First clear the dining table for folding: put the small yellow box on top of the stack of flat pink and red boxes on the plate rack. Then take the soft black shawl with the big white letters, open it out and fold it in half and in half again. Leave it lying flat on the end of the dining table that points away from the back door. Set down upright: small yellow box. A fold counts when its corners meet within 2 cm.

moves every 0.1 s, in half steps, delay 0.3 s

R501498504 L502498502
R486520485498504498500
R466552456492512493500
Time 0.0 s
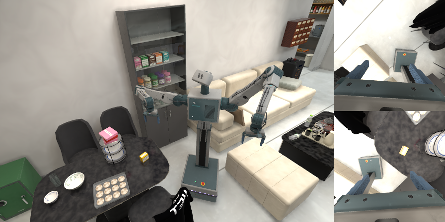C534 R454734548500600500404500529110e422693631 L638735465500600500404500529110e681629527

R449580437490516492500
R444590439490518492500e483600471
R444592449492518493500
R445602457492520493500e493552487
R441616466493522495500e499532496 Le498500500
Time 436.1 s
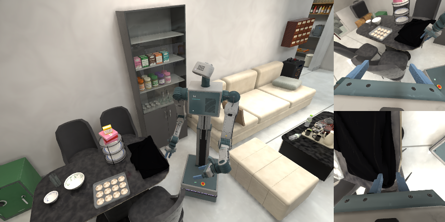C534 R477845541461589476578546542042e526788641 L536775440421556524546529584110e607774508

R444508514517502474500
R446516514516500472500
R449516509514500472500
R465510508510500481500
hold
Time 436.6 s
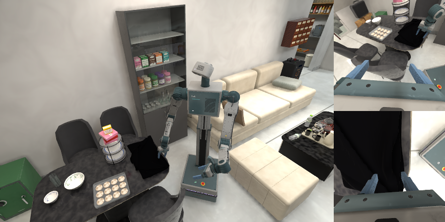C534 R464846545477597488585526546064e496786641 L536775440421556524546529584110e607774508

hold
hold
hold
hold
R500516500501500496500
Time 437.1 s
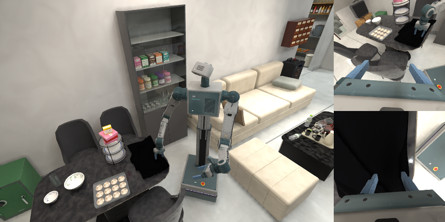C534 R458848546488599494587514547064e482783637 L536775440421556524546529584110e607775508

R500534500503500493500
R502548502504500491500
R502546502504500491500
R503532503
R502514502
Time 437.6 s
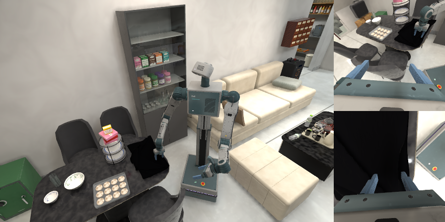C534 R458851546489599494588512547064e482783636 L536775440421556524546529584110e607774508

hold
R502498502500500500490
hold
R500498500
hold
R500496500500500500490
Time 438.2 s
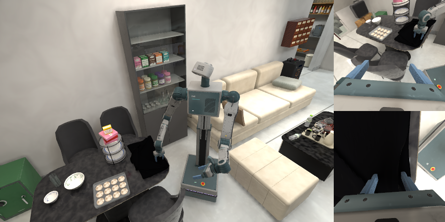C534 R458857546494600496588507547064e484785634 L536775440421556524546529584110e607774508

hold
R502498502500500500497
hold
R502498502500500500490
hold
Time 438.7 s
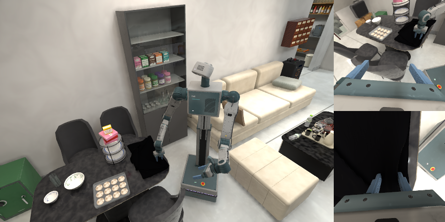C534 R457857546494600497588507547044e483785634 L536775440421556524546529584110e607774508

hold
hold
R500498502500500500490
hold
hold
R502498500
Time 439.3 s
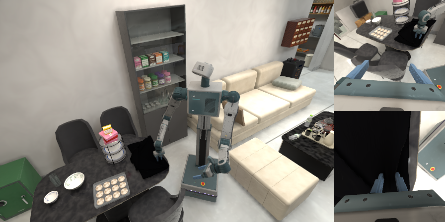C534 R457857546494600497588507547031e483785634 L536775440421556524546529584110e607774508

R502498500500500500490
hold
hold
hold
R502498502500500500495
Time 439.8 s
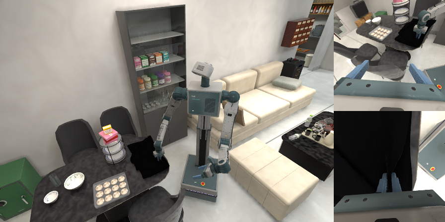C534 R457857546494600497588507547011e483785633 L536775440421556524546529584110e607774508

R500498502500500500495
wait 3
R502498500500500500490
hold
hold
R502498502
hold
hold
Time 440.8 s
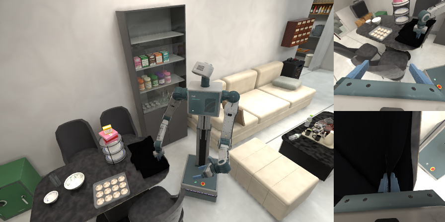C534 R457857545494600497588507547006e483785633 L536775440421556524546529584110e607774508

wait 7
R510490498
R515482495
R520480487
R521482483
R522488479
R522490477
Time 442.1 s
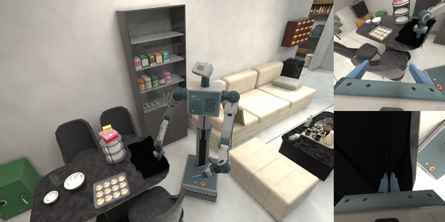C534 R458857545494600497588507547005e484785633 L536775440421556524546529584110e607774508

R515494482
hold
R504498499
hold
hold
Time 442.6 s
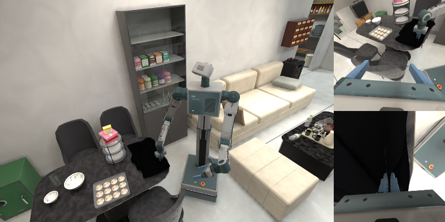C534 R462854541494600497588507547005e487788630 L536775440421556524546529584110e607774508

hold
R503498493
R501500485
R502502479
R502502479
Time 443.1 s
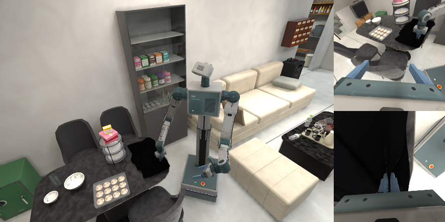C534 R462854541494600497588507547005e488788629 L536775440421556524546529584110e607775508

R506500480
R508498480
R510496479
R510496481
R508496488
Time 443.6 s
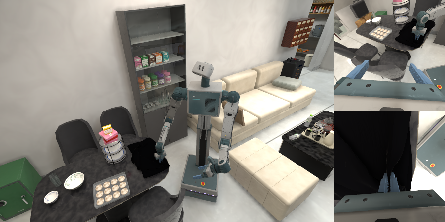C534 R462855537494600497588507547005e489789625 L536775440421556524546529584110e607774508

R505498495
hold
hold
hold
hold
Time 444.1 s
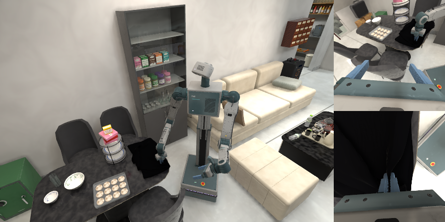C534 R464855533494600497588507547005e491791622 L536775440421556524546529584110e607775508

R502488498
R500480498
R499474496
R499474496
R499474496
R499474496
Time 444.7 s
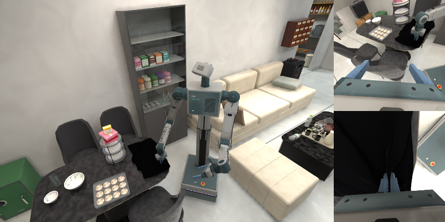C534 R464854533494600497588507547005e491791622 L536775440421556524546529584110e607775508

R500482498
hold
hold
hold
R500504510
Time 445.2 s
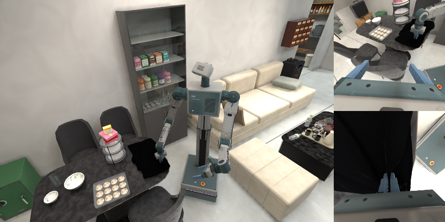C534 R463849532494600497588507547005e489790621 L536775440421556524546529584110e607775508

R500512520
R498518529
R498518529500500502510
R501512522500500502506
R505506513500500500516
R510500508
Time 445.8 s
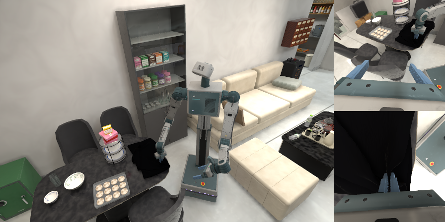C534 R463851534494600497588507547005e489790624 L536775440421556524546529584110e607775508

R511498506500500500527
R511498506
R510492508498500502524
R503472516497498505500
R495446526496496509504
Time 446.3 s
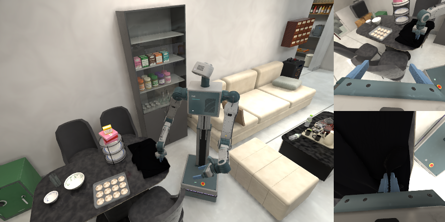C534 R463853537494600497588507547011e489789627 L536775440421556524546529584110e607775508

R491430533494494511500
R489428541495492513500
R484440557499490515500
R479454574503488516500
R472474596509488514500
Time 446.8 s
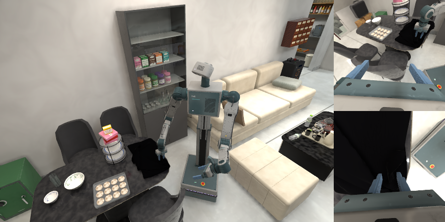C534 R463846541489599495587512548039e487787633 L536775440421556524546529584110e607775508

R470488613514486515503
R465496622516486515500
R466498624514484517504
R464498625514484517500
R466496626516484517500
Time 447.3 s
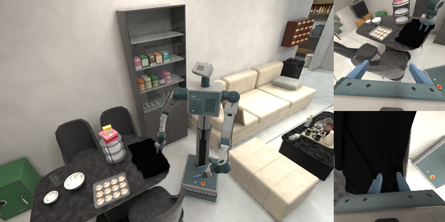C534 R459837555480598495581519555039e477774650 L536775440421556524546529584110e607774508

R466496626516486517500
R466496624516486517500
R466498624516486517500
R469496618516486515500
R477496583511490512500
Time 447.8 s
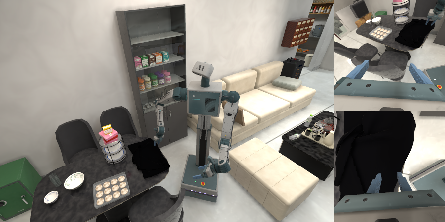C534 R450837585467594504570522568043e464751667 L536775440421556524546529584110e607774507

hold
hold
R502498502
hold
R503498503500498500500
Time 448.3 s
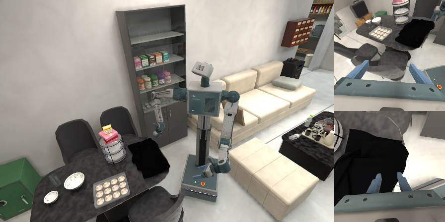C534 R444837606457590509562522575043e457733673 L536775440421556524546529584110e607774507

R499506506505486497500
R498514511509474496500
R499520515513464495500
R500520516513460495500
R500520518513460495500
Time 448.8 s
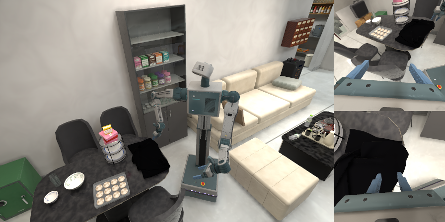C534 R443837606457590509560521577043e457733673 L536775440421556524546529584110e607774507

R500522518513460495500
R500522518515460495500
R500520518515460495500
R500518516513460495500
R500520518513460495500
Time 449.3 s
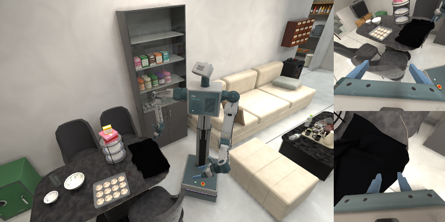C534 R443842610458591506536511593043e459734675 L536775440421556524546529584110e607774507

R500520518513460495500
R502520520514460497500
R502518520512460497500
R503516522512460497500
R501516522512460497500
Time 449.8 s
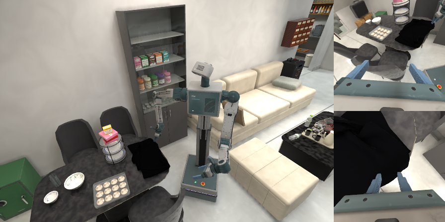C534 R442847613461592503507499600043e461734676 L536775440421556524546529584110e607774507

R501518522514460497500
R501518522514458497500
R502516520512460497500
R503510516508472498500
hold
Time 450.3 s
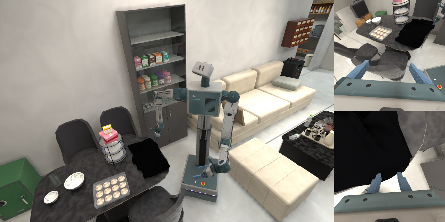C534 R442852618462592500476490597043e464734678 L536775440421556524546529584110e607774507

hold
hold
R499504496493498495500
R496514493486494491500
R494520491481492486500
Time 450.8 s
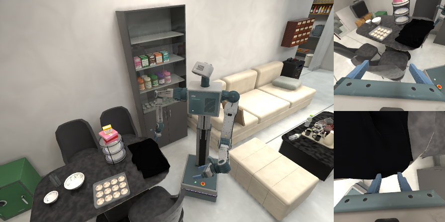C534 R442855621463593499458485590043e465734679 L536775440421556524546529584110e607774507

R496522491481492486500
R496516493
R499512494493498495500
R500510498
R500508498
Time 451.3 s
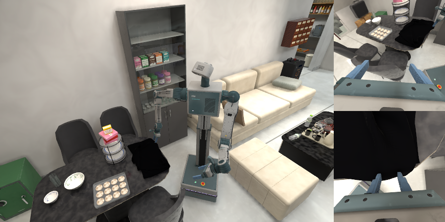C534 R441858619471595487454498589043e463733678 L536775440421556524546529584110e607774507

R498506500
R498506500502500500492
hold
hold
R498506500500500500500
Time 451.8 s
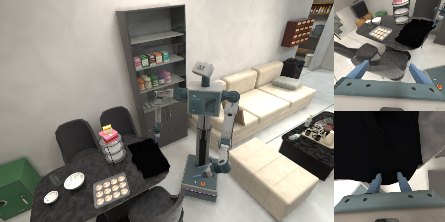C534 R441860618472595485453500588043e464734678 L537775440421556524546529584110e607774507

hold
hold
R497506503502500502493
hold
R497506503502500500492
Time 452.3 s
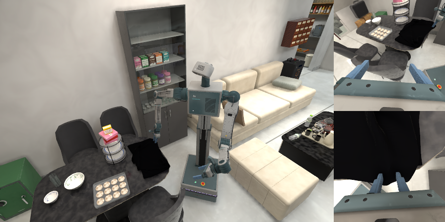C534 R441860618473595485453501588035e464734678 L536775440421556524546529584110e607774507

hold
R497506503500500500492
hold
R497506503500500502494
hold
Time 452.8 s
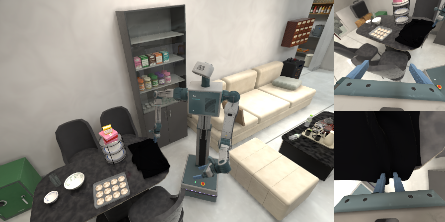C534 R441860618473595485453500588014e463734678 L536775440421556524546529584110e607774507

hold
hold
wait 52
R498494502507504503500
R500480500511506506500
R501470496514508507500
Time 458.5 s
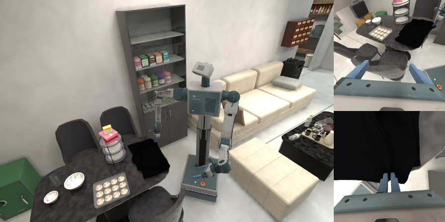C534 R441860618472595485452500588008e464734678 L536775440421556524546529584110e607774507

R502462491512508510500
R501460487510508508500
R499460486508508508500
R497462486506508507500
R497466486506508507500
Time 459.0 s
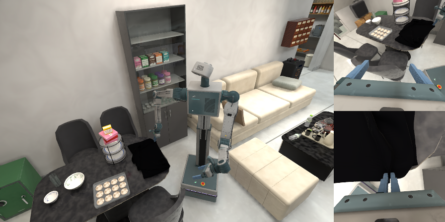C534 R441855617468595493457492590007e462733677 L536775440421556524546529584110e607774507

R498476490
hold
hold
R502496502
hold
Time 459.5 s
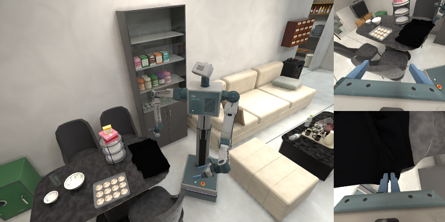C534 R440848614464593499462486591007e457730675 L536775440421556524546529584110e607774507

R502492500502502500500
R497472488507510503500
R494446475512518508500
R490428465517522511500
R486420464517520513500
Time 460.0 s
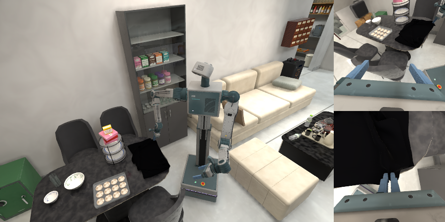C534 R440848614464593500462486591007e457730675 L536775440421556524546529584110e607774507

R482418465518516515500
R478418466514514517500
R471422463512514518500
R467426460508512519500
R461430453504512520495
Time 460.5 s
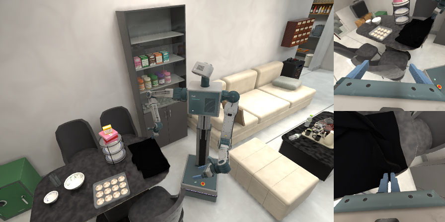C534 R437834607458590515476474593007e446726667 L536775440421556524546529584110e607774507

R460434449502512520500
R457440446498512519500
R455446444496512517500
R452452441491514516500
R450456439488514513500
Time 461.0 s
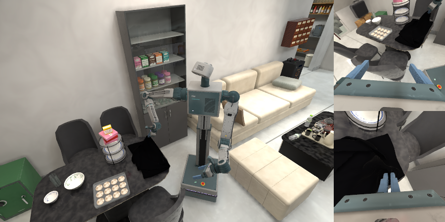C534 R430819597448582524489466593007e437723656 L536775440421556524546529584110e607774507

R449458437486516511500
R449460437486514509500
R451466435483516508500
R449470434481516506500
R450478431476516503500
